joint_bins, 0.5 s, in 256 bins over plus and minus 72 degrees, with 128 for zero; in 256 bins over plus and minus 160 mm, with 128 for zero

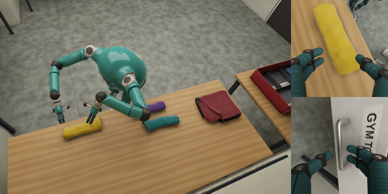R joints 91 54 -62 93 80 -36 -9, 632 1 696, 34 69 -64, 29 57 77, 30, tips 0 -24 146, 12 23 147, -12 22 146. L joints 103 93 -36 125 99 -88 97, 492 234 927, 39 -18 -90, -78 -59 -22, 66, tips 0 42 145, 12 -41 147, -12 -41 147. Torso joints 278. Base. Camera 736 854 2130, -45 -32 -83, -68 73 8

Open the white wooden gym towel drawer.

128 124 127 124 127 129 127 61 128 128 128 128 128 128 128 128 128 128 128 128 128 128 128 128 134 128 128 128 128 128 128 128 128 128 128 128 128 128
